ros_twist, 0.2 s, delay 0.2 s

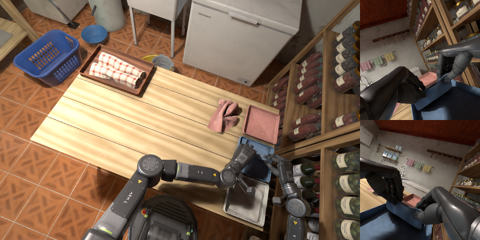R 564 -292 72, 52 46 -72, 76 15 63, 0, tips 16 36 126, 22 51 126, 3 50 127, -13 47 122, -27 49 109. L 562 -213 72, 52 -43 -74, -76 15 -63, 0, tips 15 -38 126, 22 -54 127, 3 -51 128, -13 -47 122, -28 -49 110. Base. Camera 259 119 858, 39 5 -92, 35 -93 9

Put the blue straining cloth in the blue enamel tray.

right_twist: {linear: {x: -0.062, y: -0.006, z: -0.041}, angular: {x: -0.01, y: 0.18, z: 0.00}}
right_gripper: {position: 0.001}
right_thumb: {thumb_x: 0.000, thumb_y: 0.000, thumb_z: 0.000}
right_index: {index_x: 0.000, index_y: 0.000, index_z: 0.000}
right_middle: {middle_x: 0.000, middle_y: 0.000, middle_z: 0.000}
right_ring: {ring_x: 0.000, ring_y: 0.000, ring_z: 0.000}
right_little: {little_x: 0.000, little_y: 0.000, little_z: 0.000}
left_twist: {linear: {x: -0.054, y: -0.002, z: -0.039}, angular: {x: -0.01, y: 0.18, z: 0.00}}
left_gripper: {position: 0.000}
left_thumb: {thumb_x: 0.000, thumb_y: 0.000, thumb_z: 0.000}
left_index: {index_x: 0.000, index_y: 0.000, index_z: 0.000}
left_middle: {middle_x: 0.000, middle_y: 0.000, middle_z: 0.000}
left_ring: {ring_x: 0.000, ring_y: 0.000, ring_z: 0.000}
left_little: {little_x: 0.000, little_y: 0.000, little_z: 0.000}
cmd_vel: {linear: {x: 0.000, y: 0.000}, angular: {z: 0.00}}
